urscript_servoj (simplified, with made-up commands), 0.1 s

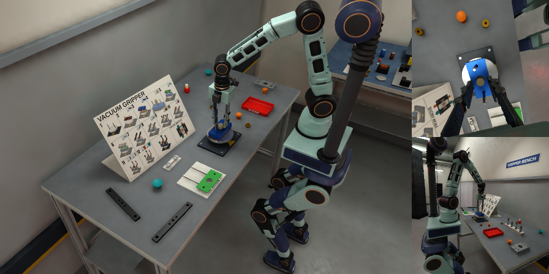R joints -31 13 -4 117 1 50 -64, 393 185 970, 0 0 -100, -100 0 0, 40. Torso joints 330. Base. Camera -167 1172 1857, 41 -63 -65, -84 -54 0
servoj([-0.5385, 0.2295, -0.0741, 2.0379, 0.0200, 0.8708, -1.1186])
rq_move(182)
set_torso([0.330])
set_base([0.000, 0.000, 0.0000])

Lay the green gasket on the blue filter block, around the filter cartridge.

servoj([-0.5574, 0.1841, -0.0610, 1.9848, 0.0109, 0.9708, -1.0811])
rq_move(125)
